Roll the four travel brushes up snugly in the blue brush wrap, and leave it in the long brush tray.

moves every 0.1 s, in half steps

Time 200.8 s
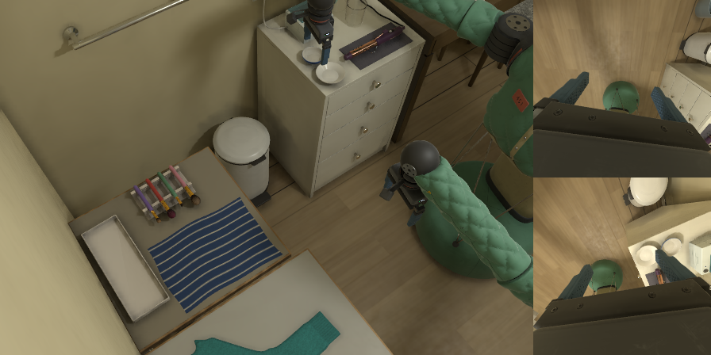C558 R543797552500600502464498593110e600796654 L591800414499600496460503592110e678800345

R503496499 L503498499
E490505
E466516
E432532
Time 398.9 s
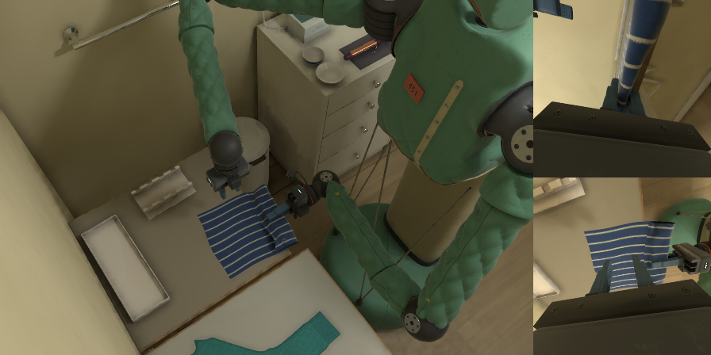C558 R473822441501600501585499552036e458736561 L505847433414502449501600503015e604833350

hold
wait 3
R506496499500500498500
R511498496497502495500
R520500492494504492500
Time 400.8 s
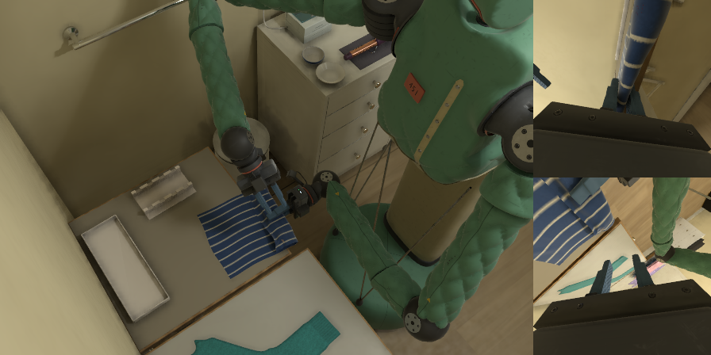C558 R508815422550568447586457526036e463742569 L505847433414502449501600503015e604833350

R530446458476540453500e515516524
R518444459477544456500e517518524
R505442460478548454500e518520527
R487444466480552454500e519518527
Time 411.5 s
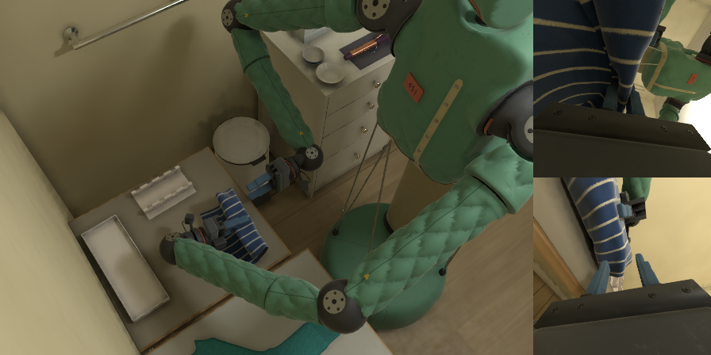C558 R491834443415500447499400501046e486783580 L485835420587517547514402511014e543777342

R520510449486500524500e498558438
R513508452490500518500
R505504458491500512500
R501500467494500509500
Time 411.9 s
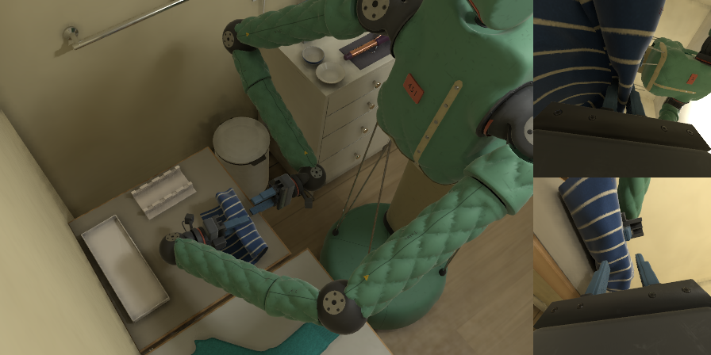C558 R492836433416486448511401508046e487794568 L485835420587517547514402511014e543777342

R502498484
hold
hold
R498496500
R494496499500500500496
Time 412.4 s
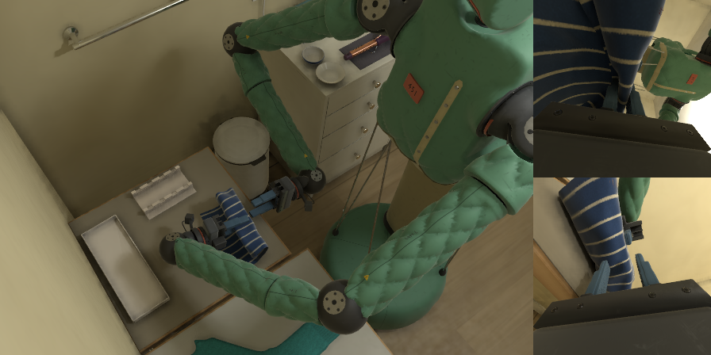C558 R492836432416485448513401509046e487795566 L485835420587517547514402511014e543777342

R489498495
R485498494
R485496494
R485494494500498502497
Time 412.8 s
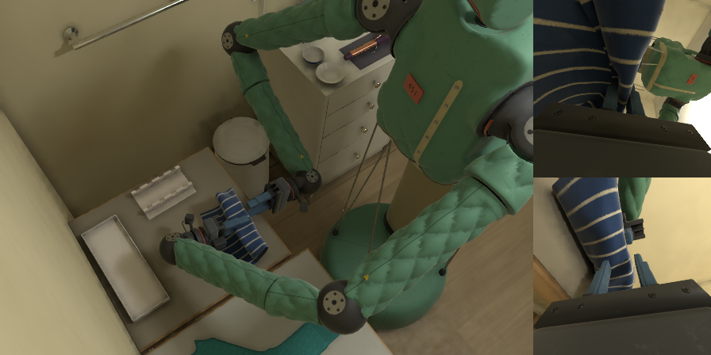C558 R488836431416485448512401509042e486794566 L485835420587517547514402511014e543777342

R485494493
R485494493500500500500e488490491
R486492491
R486492491500500500497
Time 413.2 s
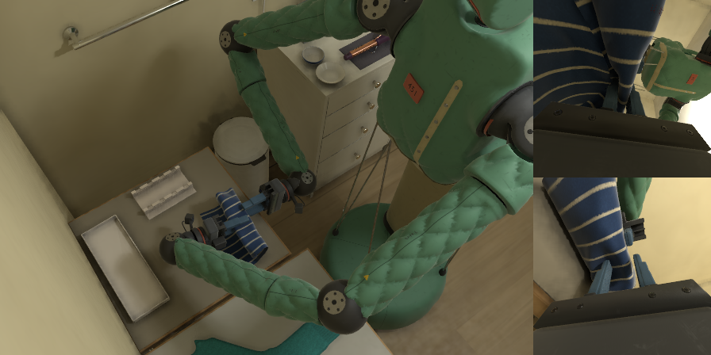C558 R484835429416484448513401509039e484793566 L485835420587517547514402511014e543777342

R488492491
R486492491
R486492489
R486494489
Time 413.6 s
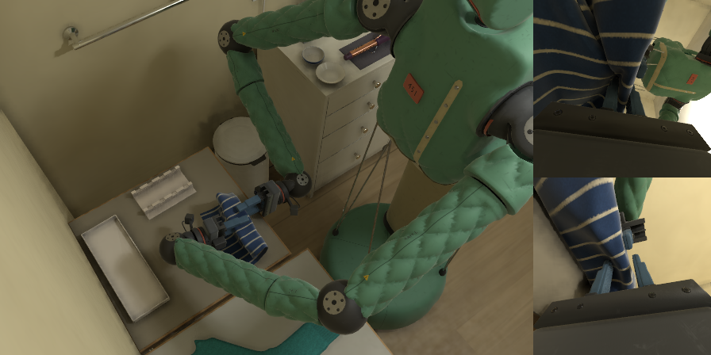C558 R481834427416484447513401509036e483792565 L485835420587517547514402511014e543777342

R486494491
R486492491500500500497
R488492489
R488494489
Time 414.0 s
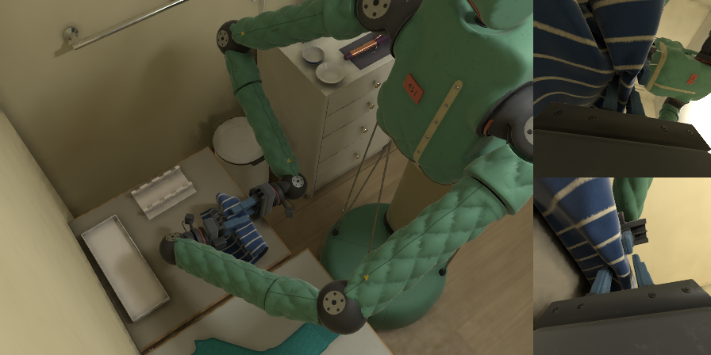C558 R477833425416484448513401509033e482791564 L485835420587517547514402511014e543777342

R488496489500500500496e489494487
R488496489
R490494491
R491494494
